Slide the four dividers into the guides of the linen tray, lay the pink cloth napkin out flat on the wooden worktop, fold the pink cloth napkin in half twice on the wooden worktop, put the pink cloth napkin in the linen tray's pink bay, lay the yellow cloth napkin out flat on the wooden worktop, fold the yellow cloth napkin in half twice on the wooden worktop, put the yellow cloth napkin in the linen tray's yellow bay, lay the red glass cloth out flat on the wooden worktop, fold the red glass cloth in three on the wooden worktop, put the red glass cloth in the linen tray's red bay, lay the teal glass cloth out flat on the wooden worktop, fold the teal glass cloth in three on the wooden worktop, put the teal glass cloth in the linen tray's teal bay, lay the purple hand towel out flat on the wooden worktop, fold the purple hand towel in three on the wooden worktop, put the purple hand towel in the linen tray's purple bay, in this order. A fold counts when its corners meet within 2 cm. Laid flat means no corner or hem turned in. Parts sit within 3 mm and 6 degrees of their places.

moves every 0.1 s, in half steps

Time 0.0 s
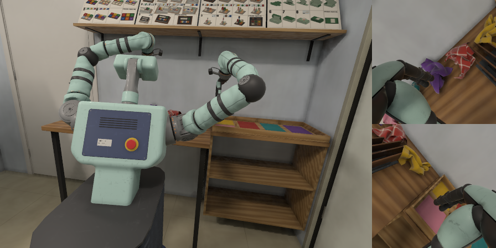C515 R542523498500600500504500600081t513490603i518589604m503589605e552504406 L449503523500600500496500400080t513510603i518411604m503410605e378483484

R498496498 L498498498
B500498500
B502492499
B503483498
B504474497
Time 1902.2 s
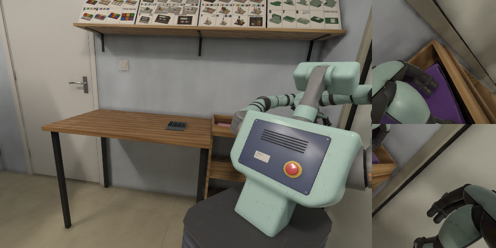C515 R675556479524597501597476506033t513517605i518562605m503563605e669503410 L691569525478598499403478493051t513492604i518429605m503429605e607531510

L511470505503482490500
L515468504503480488500
L515470504501480488500
L511472505501480488500
L509474505503484490500
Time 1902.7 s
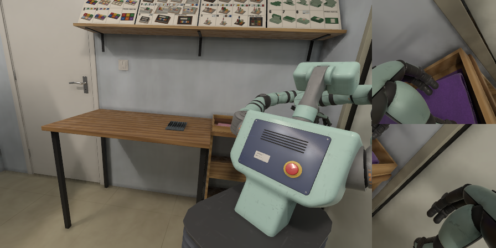C515 R675556479524597501597476506033t513517605i518562605m503563605e669503410 L695563527488599497404488476051t513492604i518429605m503429605e606528510

L508478503503490492500
L504488500502494496500
hold
hold
B501501500
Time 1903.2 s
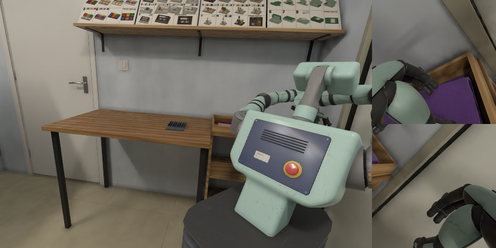C515 R675556479524597501597476506033t513517605i518562605m503563605e669503410 L696560528492600498405492471051t513492604i518429605m503429605e606527509

B506505500
B515512499
B525521498
B534528498
B540534498
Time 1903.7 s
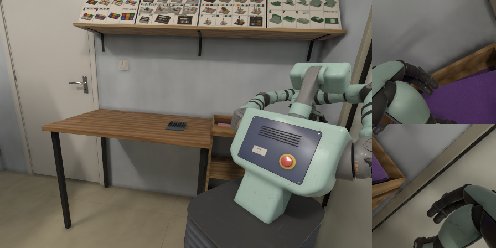C515 R679557495524597501597476506033t513517605i518562605m503563605e673504423 L701560543492600498404491472051t513492604i518429605m503429605e610527522

B545538498
B547538498
B545537498
B541534498
B535529498
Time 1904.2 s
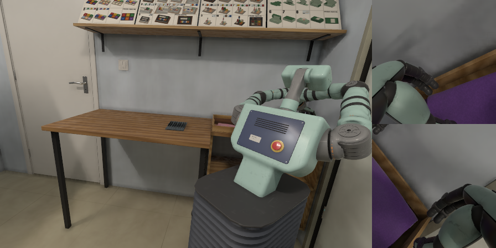C515 R687557522524597501597476505033t513517605i518562605m503563605e680503452 L709561571492600498404491473051t513492604i518429605m503429605e618527553

B527522499
B517514500
hold
hold
hold
